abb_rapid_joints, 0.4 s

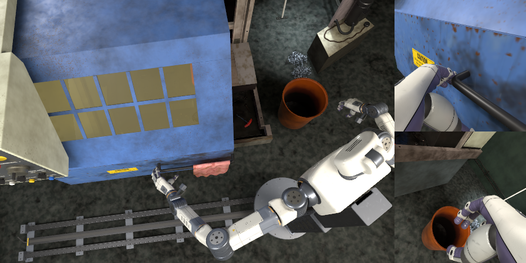R joints -50 28 44 126 59 -58 -18, 266 -464 941, -1 0 -100, 100 3 -1, 38, tips 15 21 125, 23 73 125, 6 73 125, -10 40 66, -22 39 60. L joints 69 85 -109 78 -116 -20 -103, 554 583 1014, 57 -48 -67, -78 -57 -26, 96, tips 15 12 123, 21 -105 124, 4 -106 125, -13 -107 122, -28 -104 102. Torso joints 830. Base. Camera 169 581 2565, 29 -16 -94, -57 -82 -4
T_ROB_R: MoveAbsJ [-49.8,27.6,44.5,125.9,59.4,-58.4,-18.1], vmax, fine, tool0;
T_ROB_R: g_MoveTo 37.6;
T_ROB_R: Set_thumb [15.3,20.6,124.9];
T_ROB_R: Set_index [23.4,73.3,125.4];
T_ROB_R: Set_middle [5.9,73.1,125.4];
T_ROB_R: Set_ring [-9.8,40.4,65.8];
T_ROB_R: Set_little [-21.6,38.9,59.7];
T_ROB_L: MoveAbsJ [69.4,85.0,-109.1,77.7,-116.4,-19.9,-103.1], vmax, fine, tool0;
T_ROB_L: g_MoveTo 96.0;
T_ROB_L: Set_thumb [15.1,12.1,123.0];
T_ROB_L: Set_index [20.9,-104.5,124.3];
T_ROB_L: Set_middle [4.0,-106.2,125.3];
T_ROB_L: Set_ring [-12.5,-106.9,121.6];
T_ROB_L: Set_little [-28.2,-104.4,102.2];
Set_torso [829.8];
Set_base [0.0,0.0,0.0];

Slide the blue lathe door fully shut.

T_ROB_R: MoveAbsJ [-50.0,27.5,44.7,125.7,59.8,-58.2,-18.5], vmax, fine, tool0;
T_ROB_R: g_MoveTo 38.0;
T_ROB_R: Set_thumb [15.4,20.6,124.9];
T_ROB_R: Set_middle [5.8,74.0,125.4];
T_ROB_R: Set_ring [-9.8,40.4,65.1];
T_ROB_R: Set_little [-21.3,38.8,59.7];
T_ROB_L: MoveAbsJ [69.2,85.3,-108.9,78.9,-115.6,-20.0,-105.0], vmax, fine, tool0;
T_ROB_L: g_MoveTo 87.4;
T_ROB_L: Set_thumb [15.0,12.0,123.1];
T_ROB_L: Set_index [23.1,-90.8,127.8];
Set_base [-9.2,-16.5,0.0];
